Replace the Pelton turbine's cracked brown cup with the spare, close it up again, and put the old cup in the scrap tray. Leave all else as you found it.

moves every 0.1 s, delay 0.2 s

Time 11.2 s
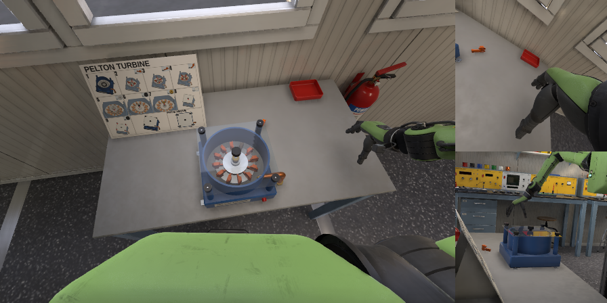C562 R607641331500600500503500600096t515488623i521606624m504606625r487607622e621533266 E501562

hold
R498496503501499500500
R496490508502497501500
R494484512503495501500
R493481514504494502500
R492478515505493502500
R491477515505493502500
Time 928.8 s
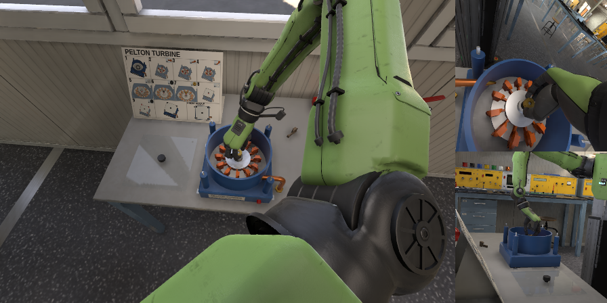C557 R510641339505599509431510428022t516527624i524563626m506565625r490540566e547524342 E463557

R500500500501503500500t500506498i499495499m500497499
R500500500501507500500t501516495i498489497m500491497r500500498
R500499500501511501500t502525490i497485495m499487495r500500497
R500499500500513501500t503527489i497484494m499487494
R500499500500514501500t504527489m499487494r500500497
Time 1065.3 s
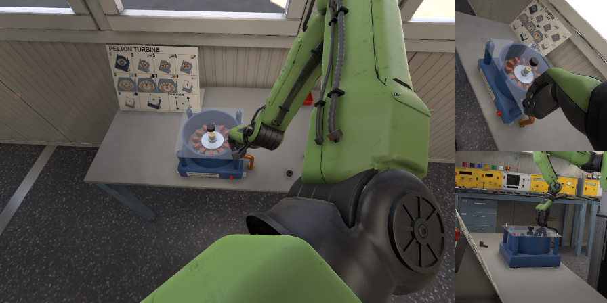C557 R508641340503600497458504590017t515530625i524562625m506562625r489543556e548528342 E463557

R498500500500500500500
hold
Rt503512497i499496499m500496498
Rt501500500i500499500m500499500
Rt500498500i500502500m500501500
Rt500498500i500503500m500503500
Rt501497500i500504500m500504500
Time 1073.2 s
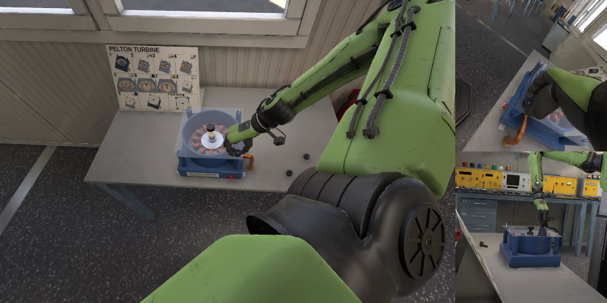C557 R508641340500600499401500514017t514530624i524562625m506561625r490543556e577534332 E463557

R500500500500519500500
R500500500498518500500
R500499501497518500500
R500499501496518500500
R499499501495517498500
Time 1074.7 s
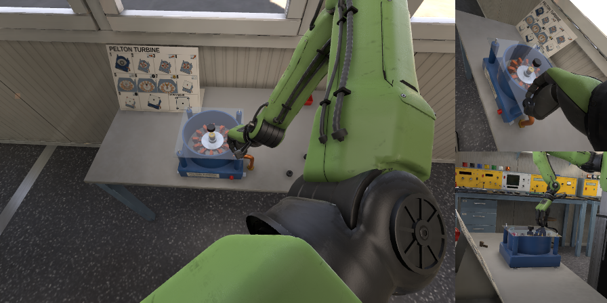C557 R508641340504600495453506588017t514530624i524562625m505561625r490543556e549528342 E463557

hold
R499500500500500500500
hold
Rt502515496i499494499m500494498
Rt499500500i500499500m500499500
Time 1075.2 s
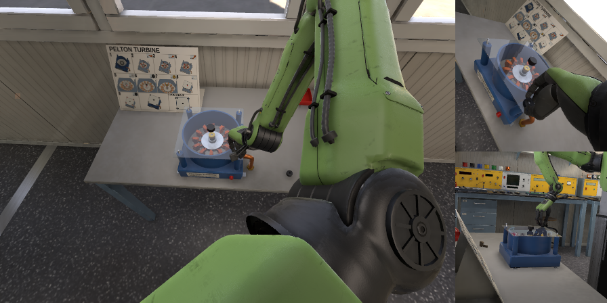C557 R508641340503600497459504591016t514530624i524561625m505561625r490543556e546528343 E463557

Rt500498500i500501500m500501500
Rt500498500i500503500m500503500
Rt501497500i500504500m500504500
R499500500t501493500i500508500m500509500r500499502
Rt502492500i500509500m501510500r500499505
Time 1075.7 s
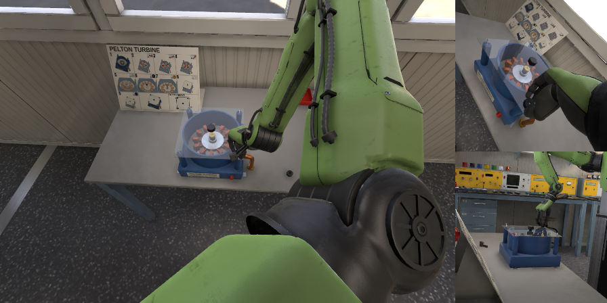C557 R508641340503600497459504591023t513526624i524564625m505564625r490543556e546528343 E463557

Rr500499505
Rt501498500r500499506
Ri499501500r500499505
R500499500499497500500i499501500r500499504
R500499500498492499500
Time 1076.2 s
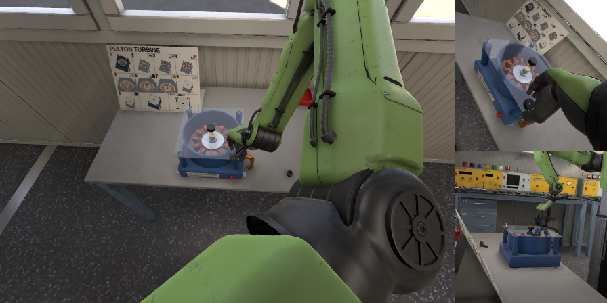C557 R508641340503600497459504591040t515519624i524573625m506574625r490541564e545528343 E463557

R500499501497488499500
R500499501497486500500r500500501
R501500500497485501500
R501501500497485502500
R501500500498485503500
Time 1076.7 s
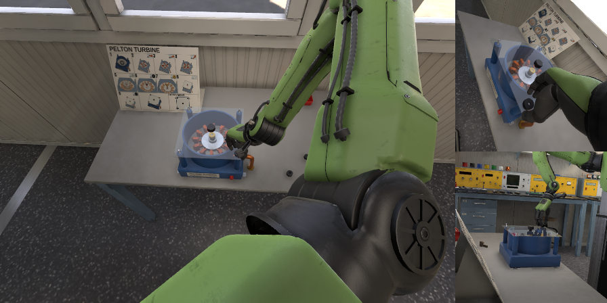C557 R508641340506600493441509580040t515519624i523574625m506574625r490540566e559528339 E463557

R501500500500484505500
R501500499502483505500
R501500499503483504500
R500500499504483503500
R499501500505482501500
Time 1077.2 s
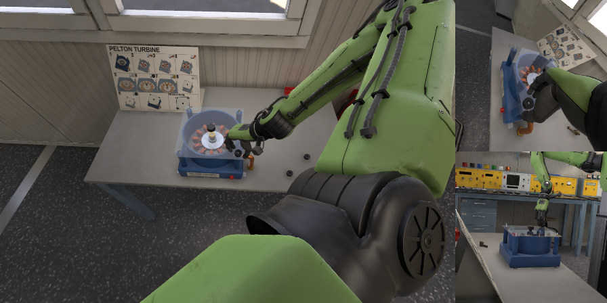C557 R509641340501600494419504559040t515519624i523574625m506574625r490540566e577535332 E463557

R499502499504482500500
R499502500503482500500
R499501500501482500500
R500501500499482501500
R500500500498481500500
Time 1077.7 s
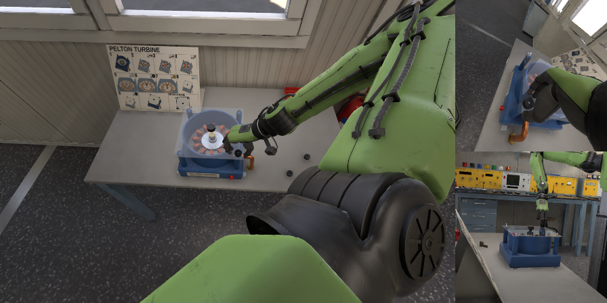C557 R509641340500600501405500530040t515519624i523574625m506574625r490540566e579536330 E463557

R500499500499481500500
R500498499501482499500
R500498499502482498500
R500498499503482497500
R500499499503482497500
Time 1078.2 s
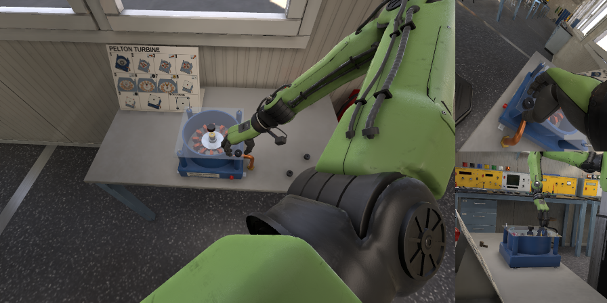C557 R509641339501600501400501496040t515519624i523574625m506574625r490540566e573532333 E463557

R499499500503482498500
R499500500502483498500
R500500499502483497500
R500500499502483497500
R499500499501484498500
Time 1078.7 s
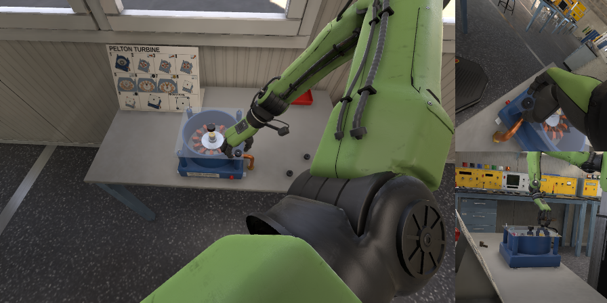C557 R510641339505600507407507464040t515519624i523574625m506574625r490540566e563527337 E463557

R499500500501484498500
R500500500501485498500
R500500500500485498500
R500500500499486498500
R500501500499486499500
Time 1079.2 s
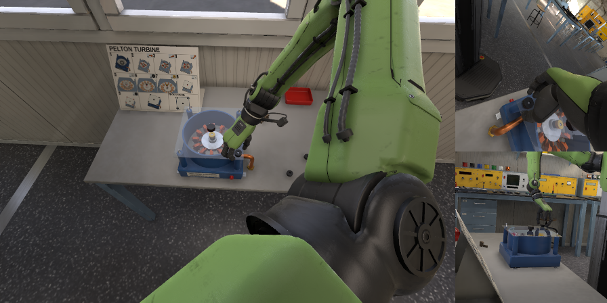C557 R510641339506599510421511439040t515519624i523574625m506574625r490540566e552524340 E463557

R500500500499490499500
R500500500500495500500
R500500500500499500500
hold
Rt500505500i500496500m500495500
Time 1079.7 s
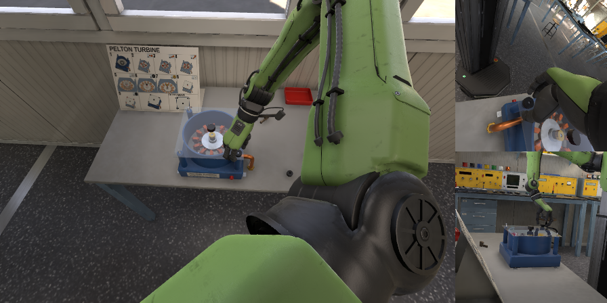C557 R510641339505599510431511428040t515519624i523574625m506574625r490540566e547524341 E463557

hold
Rt500505500i500496500m500495500
Rt500504500i500496500m500495500
Rt500504500i500496500m500495500
Rt500504500i500496500m500495500
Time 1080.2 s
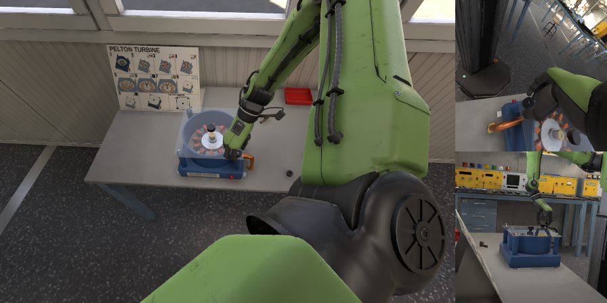C557 R510641339506599510431511428029t515525624i523569625m506568625r490540566e547524341 E463557

Rt500504500i500496500m500495500
Rt500504500i500496500m500495500
Rt500502500i500496500m501500500
Rt500506498i500498499m500497498
Rt501516495i499494498m500492496r500500497
Rt502524491i498490496m499487494
R500500500500503500500t502519494i499491498m500490496r500500497
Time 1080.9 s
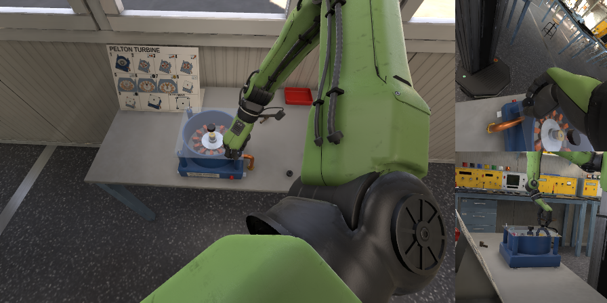C557 R510641339506599510431511428020t515529624i524564625m506564625r490540566e547524341 E463557

R499500499501508501500m500489496r500500497
R499500499501512501500r500500497
R500500500500514501500i498492497r500500497
R500500500500515502500t503522493i498491497m499488495r500500497
R500500500500515502500t503524491i498489496m499486494
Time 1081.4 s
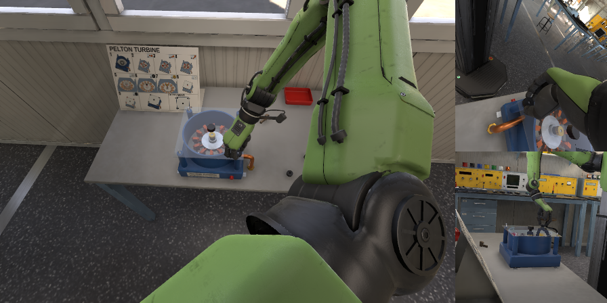C557 R510641339506599510424511436018t515530624i524563625m506563625r490540561e550524341 E463557

R500499500499515502500t502519494i499492498m499490496r500501497
R499499500499516502500
R499499500498517503500t503518494i498492497
R499499500498517503500t503520493i498491497m500489495r500501499
R499500500498517503500t503518494i498492497m500490495
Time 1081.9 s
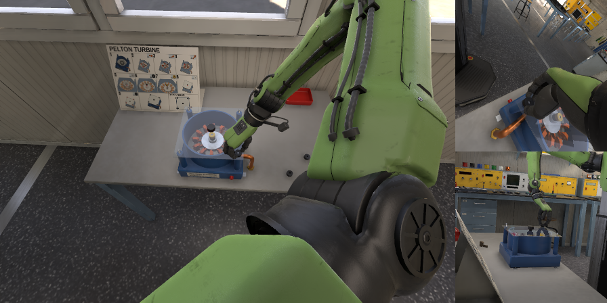C557 R510641339505600507408508462017t515531624i524563625m506562626r490541557e563527337 E463557

R499500500497518503500r500502499
R499500500497518503500t503521492i498490496m500489495
R499500500497518502500t503524491i498489496m500488495
R499501500497518502500t503527489i498488496m500487494
R499502500498519502500
